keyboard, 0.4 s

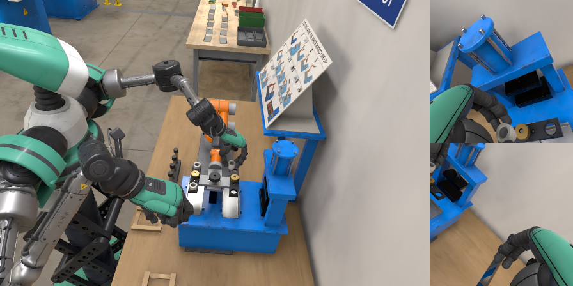R -73 531 373, 1 100 0, 99 -1 15, 37, tips 15 21 124, 24 73 125, 7 73 126, -10 40 66, -21 39 60. L 91 630 655, -1 100 0, -96 -1 -26, 17, tips 14 -31 124, 24 -63 126, 6 -63 125, -10 -43 56, -22 -42 51. Base. Camera 1005, 4 64 76, 100 -6 0

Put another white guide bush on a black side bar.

L> d14 f32 s37 e1 x15
